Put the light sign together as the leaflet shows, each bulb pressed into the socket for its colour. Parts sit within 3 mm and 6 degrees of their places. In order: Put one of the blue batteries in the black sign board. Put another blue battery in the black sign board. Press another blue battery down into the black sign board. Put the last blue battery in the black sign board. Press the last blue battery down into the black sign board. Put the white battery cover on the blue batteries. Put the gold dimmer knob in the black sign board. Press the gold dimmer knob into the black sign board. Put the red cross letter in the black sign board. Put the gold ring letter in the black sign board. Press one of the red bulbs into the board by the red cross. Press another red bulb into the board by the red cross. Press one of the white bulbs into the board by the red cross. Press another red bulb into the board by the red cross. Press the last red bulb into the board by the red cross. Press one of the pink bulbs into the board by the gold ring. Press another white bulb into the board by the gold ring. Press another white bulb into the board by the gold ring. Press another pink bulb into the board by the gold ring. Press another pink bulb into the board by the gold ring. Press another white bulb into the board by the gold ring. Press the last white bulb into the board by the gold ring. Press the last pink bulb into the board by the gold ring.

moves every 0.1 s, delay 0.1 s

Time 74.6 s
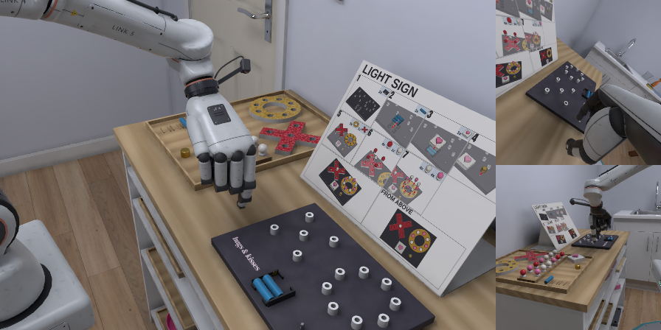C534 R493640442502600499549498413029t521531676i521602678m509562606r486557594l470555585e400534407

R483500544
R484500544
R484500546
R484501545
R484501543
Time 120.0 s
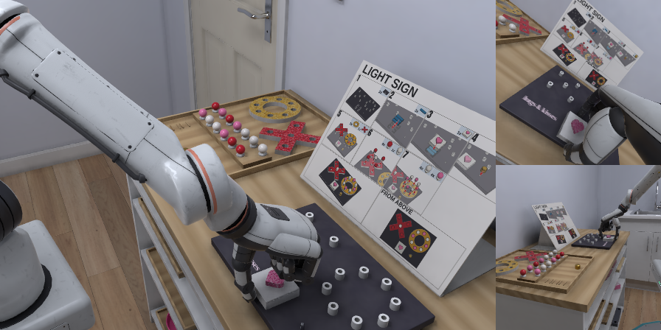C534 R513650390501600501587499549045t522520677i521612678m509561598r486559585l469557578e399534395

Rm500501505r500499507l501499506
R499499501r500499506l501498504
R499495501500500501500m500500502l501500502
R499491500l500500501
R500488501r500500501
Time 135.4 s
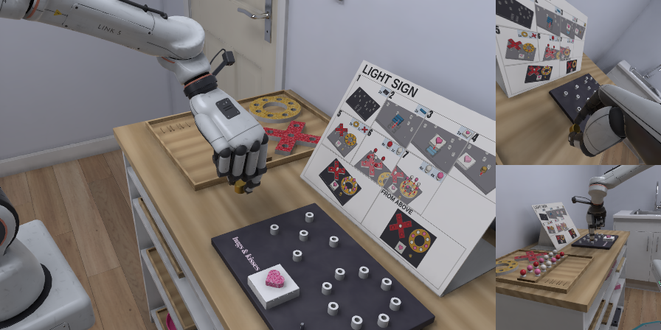C534 R498638443500600502575501434007t522546676i522586678m509564589r486560580l469560572e396534403

R512500461
R512500461
R514500461
R514500460
R515499459
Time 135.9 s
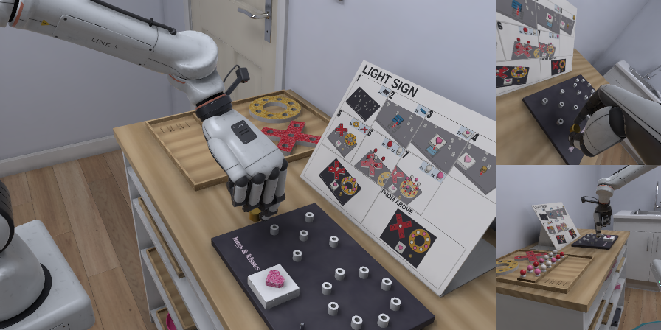C534 R506638422500600502575501434007t522546676i522586678m509564589r486560580l469560572e392533399

R514499459
R514500459
R513501460
R514501460
R513501460
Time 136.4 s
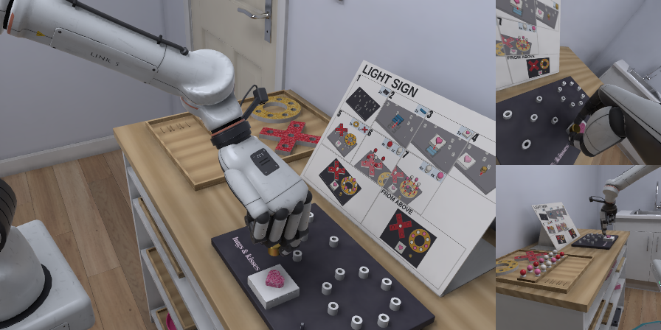C534 R514639399500600502575501434007t522546676i522586678m509564589r486560580l469560572e392533398

R512502461
R512502460
R511503461
R509506467
R507509473
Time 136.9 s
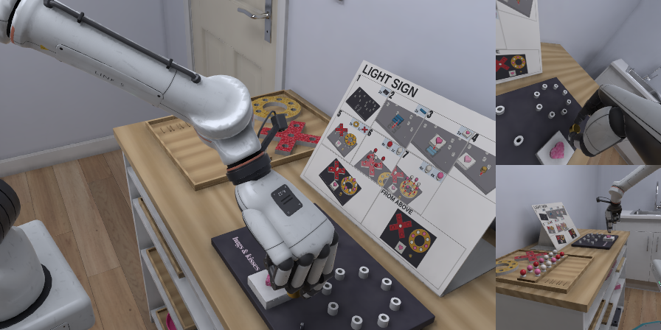C534 R521641378500600502575501434007t522546676i522586678m509564589r486560580l469560572e397534398

R505511481
R504509488
R502505495
R501501499
hold
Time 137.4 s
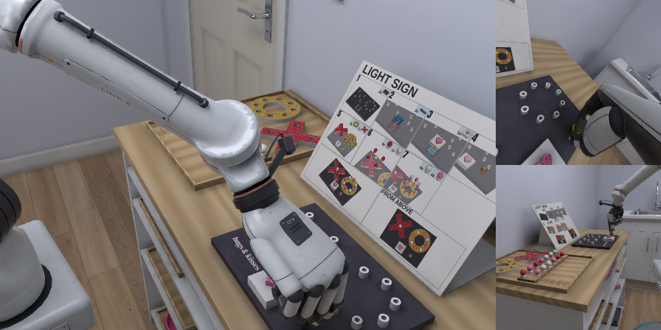C534 R523645370501600501575500434007t522546676i522586678m509564589r486560580l469560572e402534397

hold
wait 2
R499500501
hold
R500499501
hold
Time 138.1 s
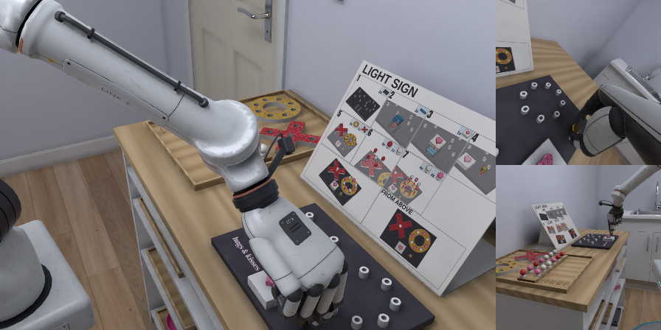C534 R523645371501600501575500434007t522546676i522586678m509564589r486560580l469560572e402534397

hold
hold
R499500500
R499501500
R500502500
R500503500
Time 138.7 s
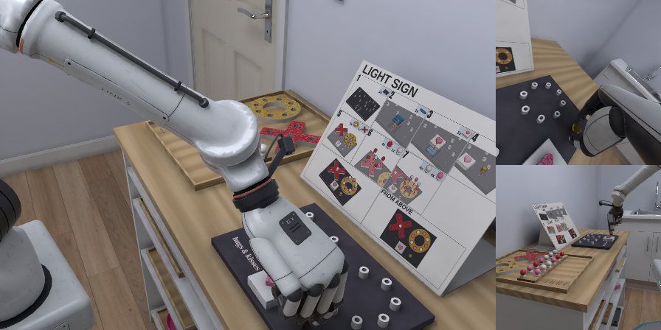C534 R523645371501600501575500434007t522546676i522586678m509564589r486560580l469560572e402534397

hold
R499501499
R499501499
R499502500
hold
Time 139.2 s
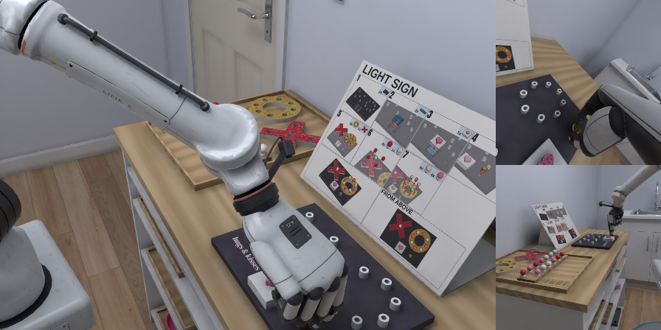C534 R523647370501600501575500434007t522546676i522586678m509564589r486560580l469560572e403534397

R500502501
hold
R500502500
hold
R499502500
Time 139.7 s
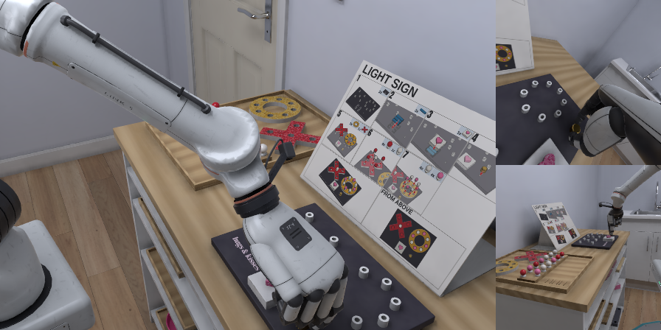C534 R523648371501600501575500434007t522546676i522586678m509564589r486560580l469560572e404534397

R499502500
R499502500
R499502500
R499502500
R500499500
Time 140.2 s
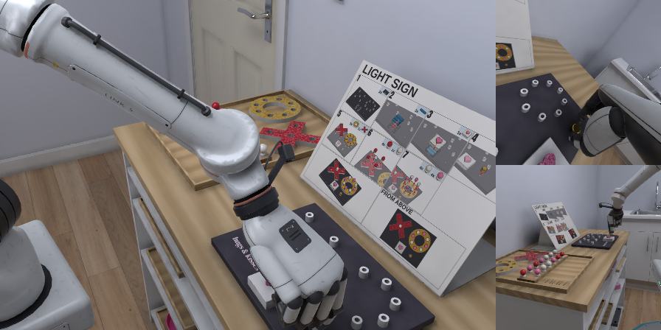C534 R523649371501600501575500434007t522546676i522586678m509564589r486560580l469560572e404535397

hold
hold
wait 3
Rt501510498i501490497
Rt502516496i502484495m500500501
R499500500t502517495i503483494
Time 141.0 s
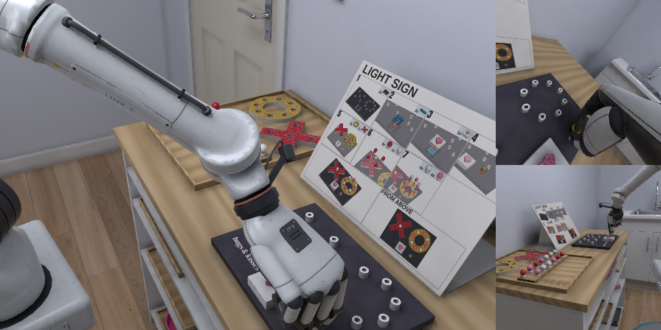C534 R523648371501600501575500434007t522546676i522586678m509564589r486560580l469560572e404535397

Rt502517495m500501500r500501499
R499501501
R499501501
R499502501
hold
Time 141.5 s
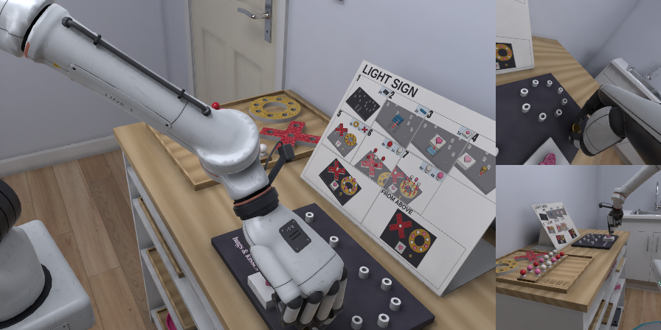C534 R523649371501600501575499434007t522547676i523586678m509564589r486561579l469560572e404535397

R499503500
R499503500
hold
R499503501
R499504501
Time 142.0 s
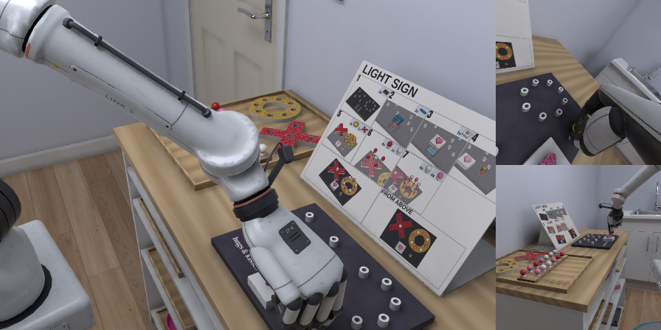C534 R523649371501600501575499434007t521547676i523586677m509564589r486561579l469560572e404535397

hold
R500504500
R500505500
hold
R499504500
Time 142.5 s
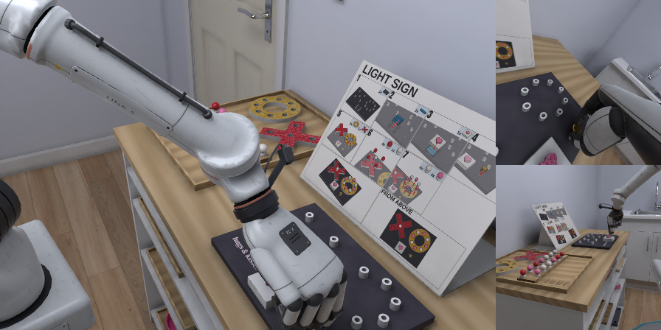C534 R523650371501600501575499434006t521547676i523585677m509564589r486561579l469560572e405535397

hold
hold
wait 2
Rt504524492i503477492
Rt504526491i503476491
Rt505526491i504475491
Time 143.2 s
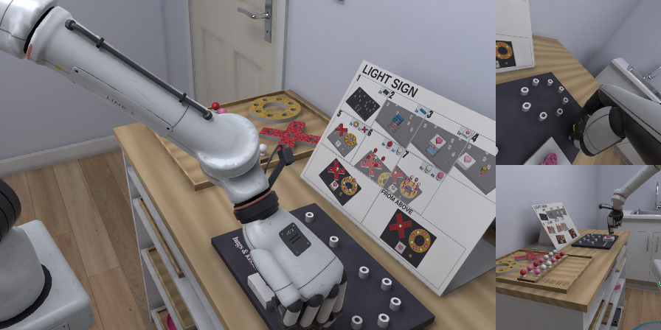C534 R523650371501600501575499434006t521548676i523585677m509564589r486561579l469560572e405535397

R499504500
hold
R500504501
R500505501
hold
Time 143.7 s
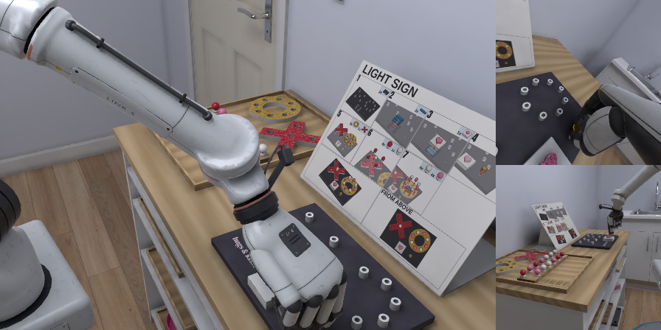C534 R523650371501600501575499434005t522548676i524585677m509564589r486561579l469560572e405535397

R500505501
R500506501
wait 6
Rt502513496i501487496
R500504501t500501500i500499500
R500502500t500499500i500501500
R499501500t500499500i500501500
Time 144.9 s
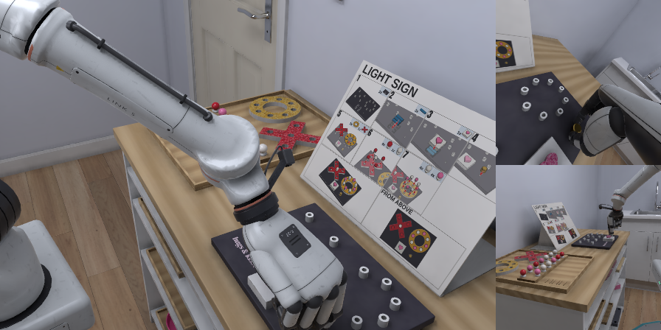C534 R523651371501600501575499434006t521547676i523585678m509564589r486561579l469560572e405535397

R499497500t500498500i500502500
R499493500t500497500i500502500
R500490500i500502500
R500488500
R500490500t501498500m500500503r500499502l500499502
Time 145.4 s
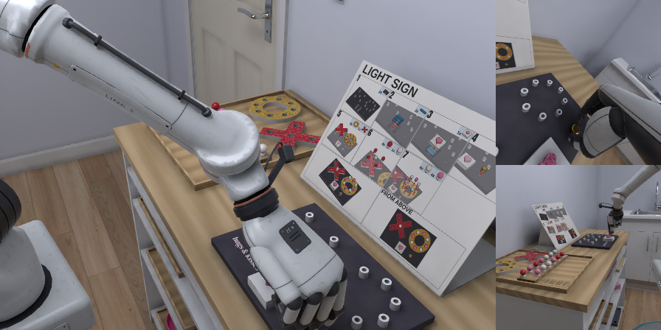C534 R523648371501600501575500434012t521544676i523589678m509564589r486561579l469560572e404535397

R500493500t500498500i499501500m500498509r500495505l501496504
R500496500i499502500m500499506r500497508l500498506
Ri499502500m499498509r500499505l501499504
Ri499501500m499499507r500500503l501499508
Rm499499507r500500503l501499506
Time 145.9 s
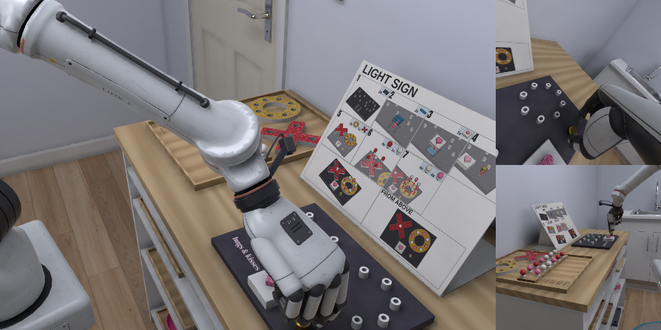C534 R523645371501600501575500434014t521541676i522592678m509562598r486557587l469557578e403534397

Rt500502500i499498500m500500504r500500507l501499505
R500498499t500504500i500496500
R501498497i500495500
R501498496t500503500i500495500
R502498497t500503500i500495500
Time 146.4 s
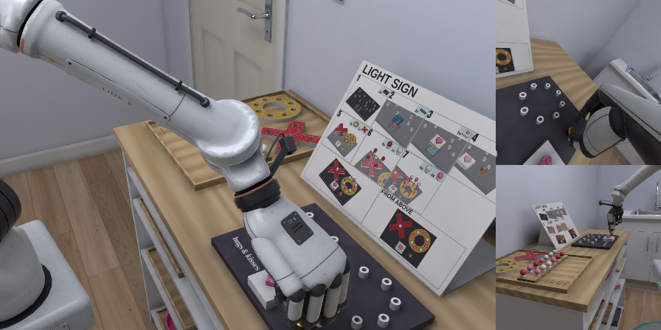C534 R524645370501600501575500434009t521545676i522589678m509561605r486557594l470555585e403534397

R501498498t500503500i501495500
R500499498t500503500i501495500
Rt500503500i501495500
Rt500503500i500495500
Rt499503500i500495500
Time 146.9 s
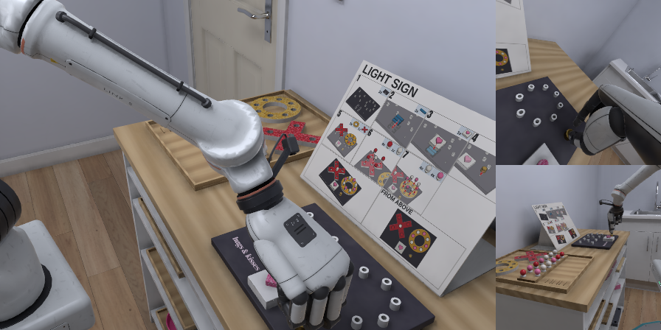C534 R524644369501600501575500434001t522549676i523581678m509561605r486557594l470555585e403534397

Rt499503500i500495500
Rt500504500i501495500
Rt500504500
Rt500504500
R500500500t500504500
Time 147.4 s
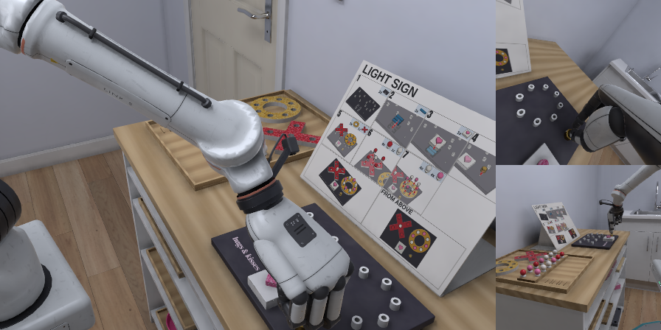C534 R524644369501600501575500434000t521554676i524574679m509561605r486557594l470555585e403534397

R500501500t500504500
R499502500t500502499i500496499
R499502500t501506498i501492497m500500498r500500497l500501498
R499502500t501510497i502488496m500500495r500500496l501500496
R499502500t501513496i502487495r500500496l501501496
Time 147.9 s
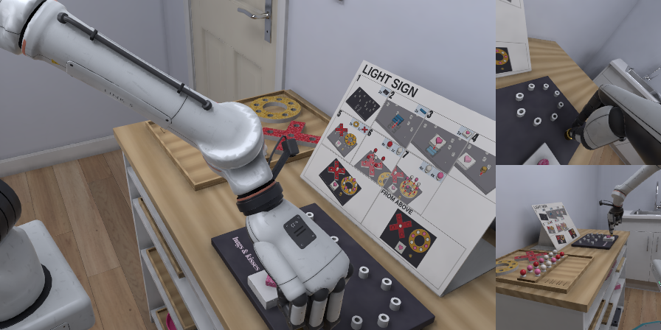C534 R524645369501600501575500434000t521556677i524573678m509561605r486557593l470555584e404534397

R500502500m500500495r500500496l501501496
R500503500m500500496r500500496l501501496
Rm500500496r500501496l500501497
R499504500m500500496r500501496l500501497
R499505500m500500496r500501496l500501497
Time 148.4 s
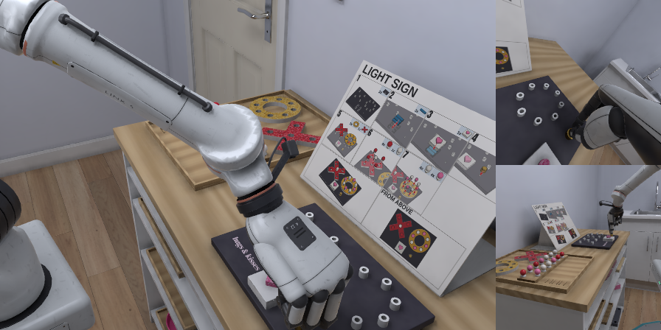C534 R524646369501600501575500434000t521557676i524573678m509562597r486557586l470557578e404535397

R499506500m500500496r499501496l500501497
Rm500501496r499501497l500501497
R499507499r499501497
R500507499m500502498r500502498l500501498
R499508500
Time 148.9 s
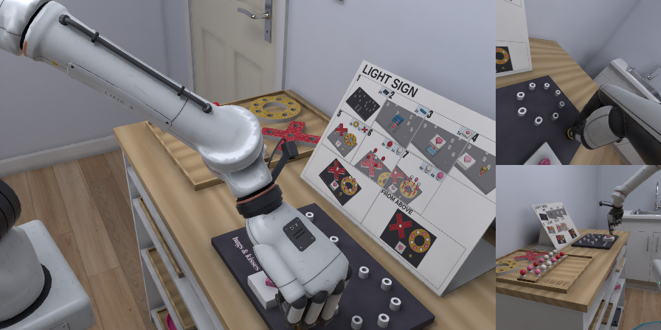C534 R524646369501600501575500434000t521557676i524573678m509563590r486559581l469559573e404535396

R499509500m500501499r500502499
hold
R499510499
hold
R500500500500500500500
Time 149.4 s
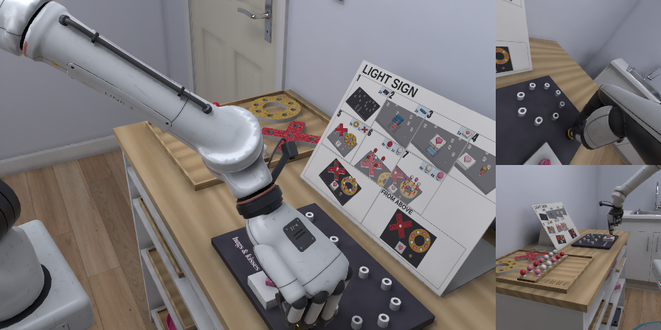C534 R524646369501600501575500434000t521558676i524573678m509564589r486561579l469560572e404535396

hold
hold
hold
hold
hold
R499490502t502511497i502488496
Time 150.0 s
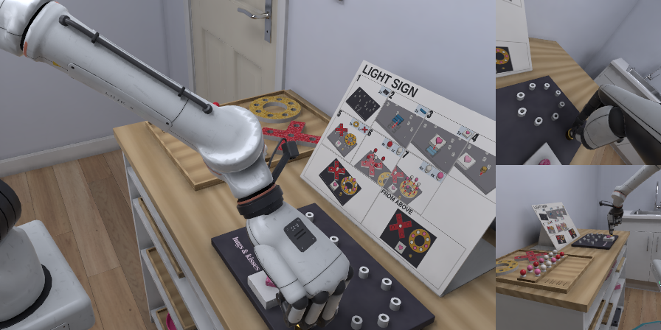C534 R525646369501600502575500434000t521558676i524573678m509564589r486561579l469560572e404535396

R498481506t501500499i500500499m500500503r500499502l501499502
R495477519500499500500t500478501i498522501m500499506r500497509l501497507
R491481534500497500500t501471501i498535500m500496511r500498508l501498508
R490487544500492500500t500468501i498534500m500498511r500498511l501498509
R490492547500487501500t500481499
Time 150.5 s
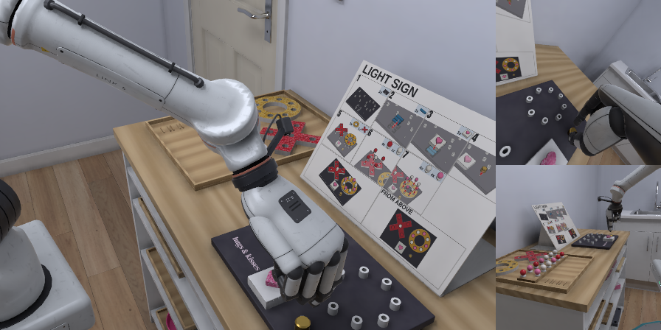C534 R523638377502600501577499436017t521540677i522593679m509562596r486558587l470557578e398534398

R489496547500485501500m500501505r500499504l500499504
R487498548501485501500i500502500r500500501
R487498548501485501500t500499500
R487498548501484501500
R486499547502484501500
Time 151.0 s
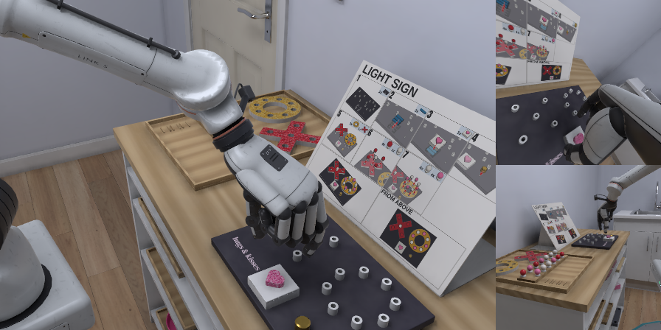C534 R516636403501600500591499458045t521521676i521612678m509562605r486557593l470556585e388533398

R486500546502485501500
R486499546502485501500
R486499547501484501500
R487500547501484501500
R489500548502484501500
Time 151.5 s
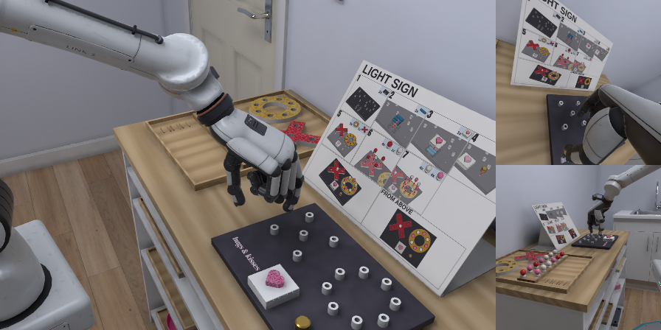C534 R508635429500600500599500486045t521521676i521612678m509562605r486557593l470556585e384534396

R491500548502484501500
R492500547502485501500
R494501549502485501500
R496500549501484500500
R498500549501484501500
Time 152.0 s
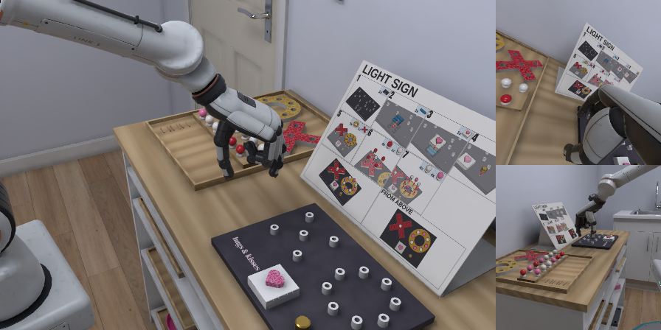C534 R503635455499600500599501514045t521521676i521612678m509562605r486557593l470556585e388533397

R500500548502485501500
R502500548502485500500
R504500549502485500500
R507500549502490500500
R510501547502496500500
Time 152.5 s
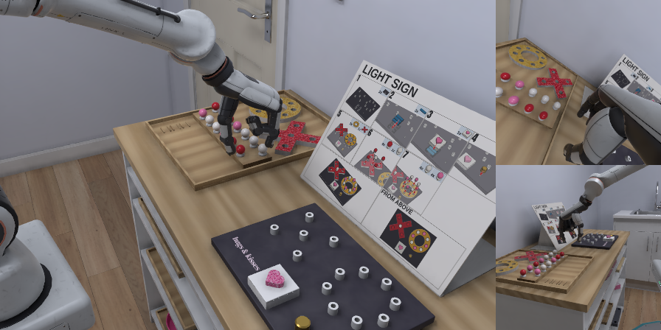C534 R503636482499600498591502542045t521521676i521612678m509562605r486557593l470556585e399534405

R515501546
R520502544
R525502541
R527503539
R531505536
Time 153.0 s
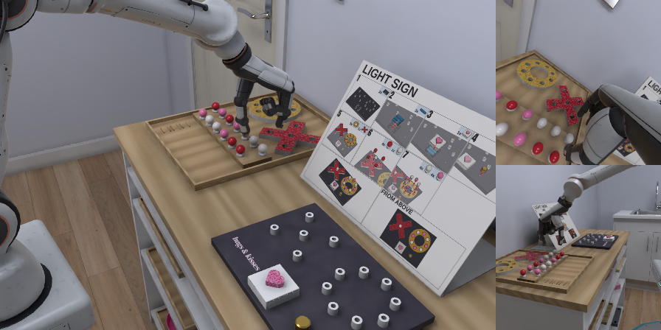C534 R512637507498600499589502545045t521521676i521612678m509562605r486557593l470556585e414540421

R532508532
R529512525
R523516517
R518516510
R512513506
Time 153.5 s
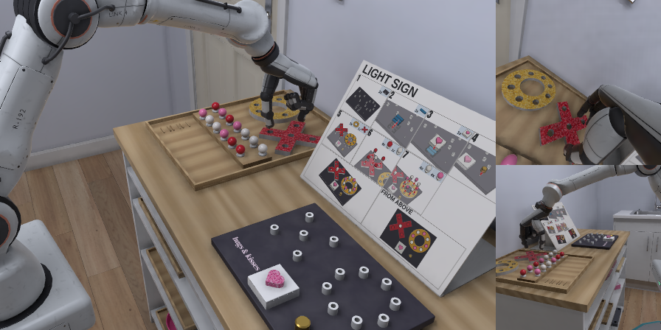C534 R527643523497600499589503546045t521521676i521612678m509562605r486557593l470556585e428551435

R506506502
R502501500
hold
R500500499
hold
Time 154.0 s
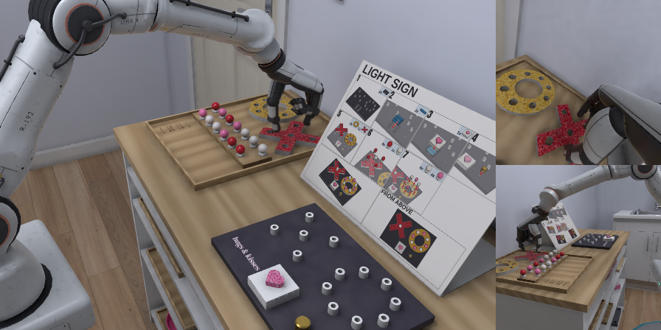C534 R530646525498600500589501546045t521521676i521612678m509562605r486557593l470556585e431554437

hold
R500499498
R500499497
hold
hold
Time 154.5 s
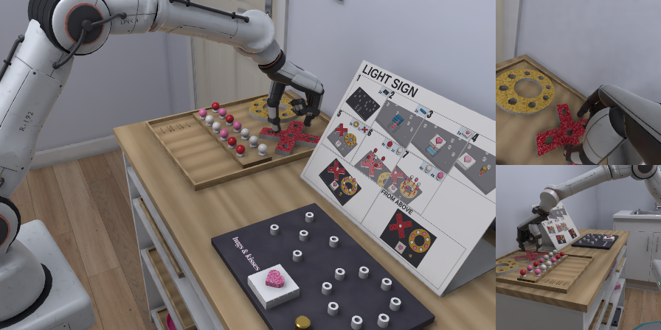C534 R530647525499600500589501546045t521521676i521612678m509562605r486557593l470556585e431554437

hold
R499500499
R499503499
R498505499501500499500
R498505499501500498500
R498504499
R499505499501500499500
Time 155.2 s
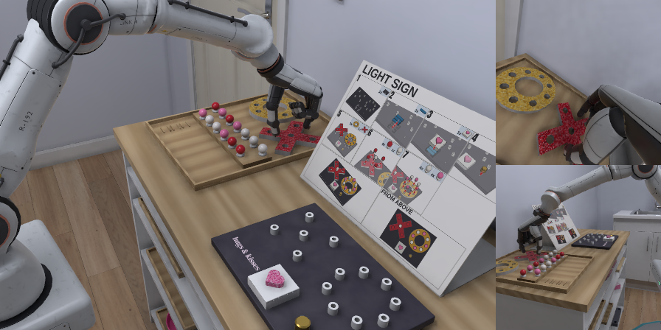C534 R530649525500600501589500545045t521521676i521612678m509562605r486557593l470556585e430553437

R499505499501500499500
R499504498
R499504499500500499500
R500504499
R500504499
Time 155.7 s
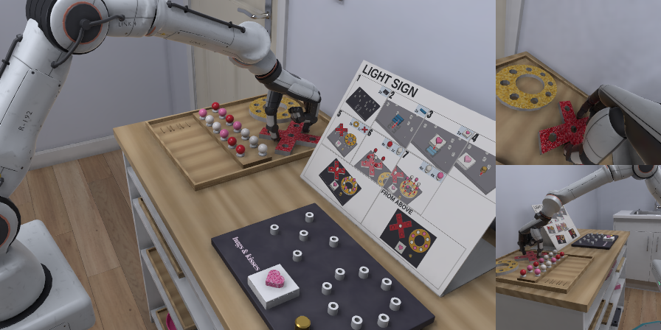C534 R530652525501600502589498545045t521521676i521612678m509562605r486557593l470556585e430553437

hold
R500501498
hold
R500501499
R499501499
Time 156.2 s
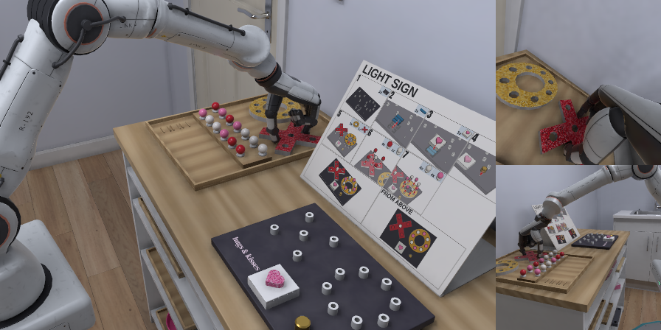C534 R530653524502600501589498546045t521521676i521612678m509562605r486557593l470556585e430554437

R499501499
R499502499
R500503500
R500499499
hold
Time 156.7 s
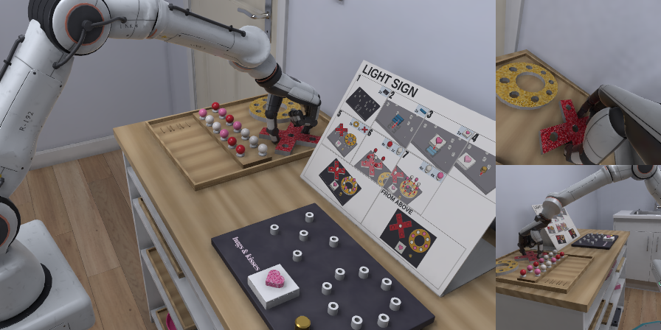C534 R530654525501600501589498546045t521521676i521612678m509562605r486557593l470556585e431554437

hold
hold
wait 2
Rt500504500i500496500
Rt500506500i500495500
Ri500494500
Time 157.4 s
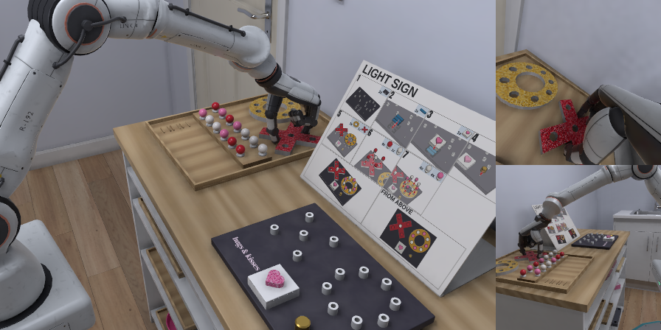C534 R530654524502600501589498546044t521521676i521611678m509562605r486557593l470556585e430554437

Rt500505500i500500499
Ri500496500
Rt501509499i501490499m500500496r500501497l501500497
Rt501514498i502484498m500499495r500500496l501501496
Rt501514498m500500495r500500496
Rt501516497i502483497m500500495r500500496l501501496
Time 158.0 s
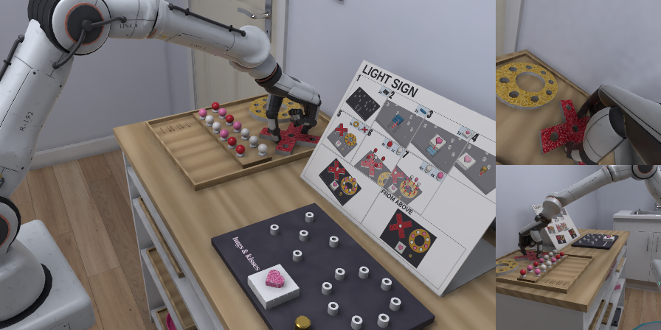C534 R530654524502600501589498545037t521526677i522606678m509561601r486557590l470556581e431554437

Rt501516498m500500496r500500496
Rm500500496r500501496l500501497
Rm500500496r500501496l500500497
Rm500500496r500501496l500501497
Rm500500496r499501496l500501497
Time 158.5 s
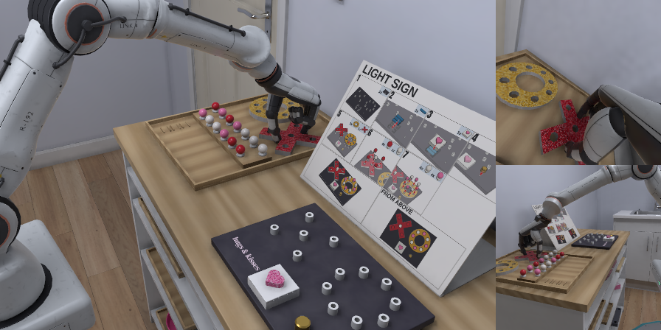C534 R530654524502600501589498545036t521526677i522606678m509562594r486558584l470557576e431554437

hold
Rm500502497r499502498l500501498
hold
hold
R499498500r500502498l500500499
R500496500
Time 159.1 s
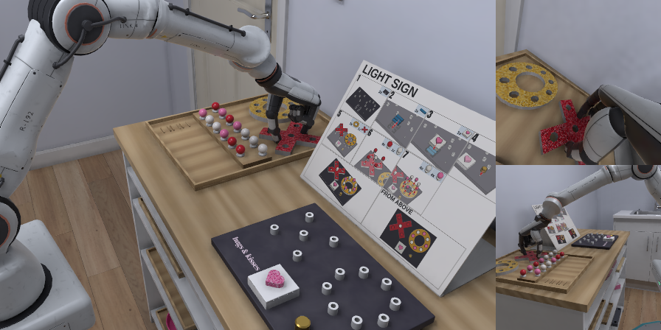C534 R530654524502600501589498545037t521526677i522606678m509563589r486560580l469559573e431554437

R500494499
R500493499
R500492499
R500491499
R500493499
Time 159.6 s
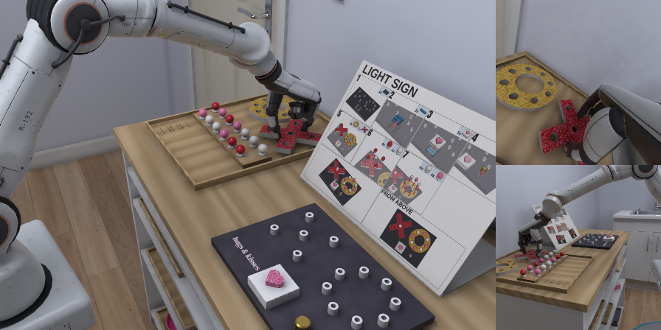C534 R530652525502600501589498545037t521526677i522606678m509563589r486561579l469559572e430553437

hold
hold
hold
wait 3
R498490499
R497481497
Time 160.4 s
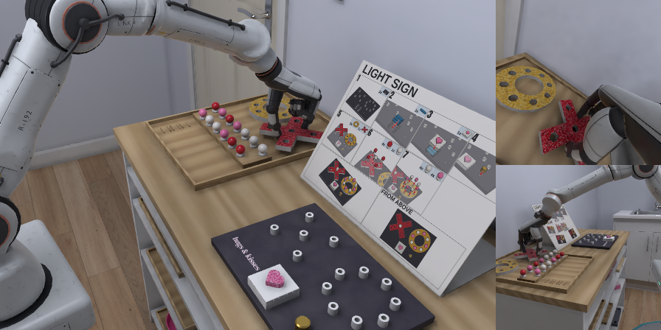C534 R530650525502600501589498545037t521526677i522606678m509563589r486561579l469559572e430553437

R491474492
R484476485
R477481478
R472489473
R471494472
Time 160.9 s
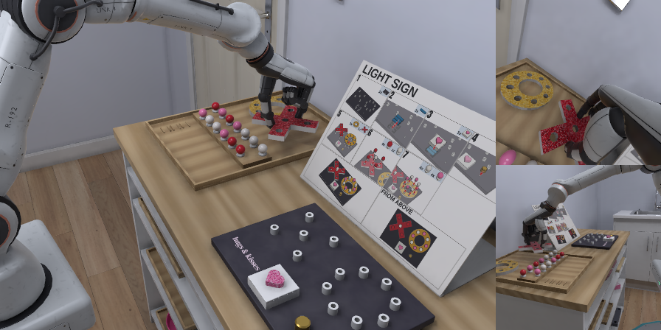C534 R524639519502600502589497545037t521526677i522606678m509563589r486561579l469559572e422546429

R472496472
R473497471
R473497471499499501500
R474499469
R475500467
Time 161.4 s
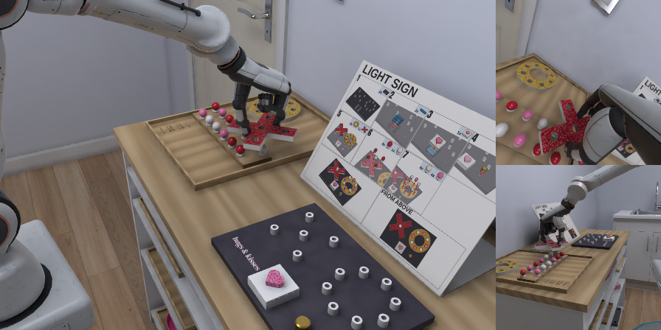C534 R509637503503600502589496546037t521526677i522606678m509563589r486561579l469559572e408537416

R480501465
R487500463
R496501461499499502500
R503501462
R508501461
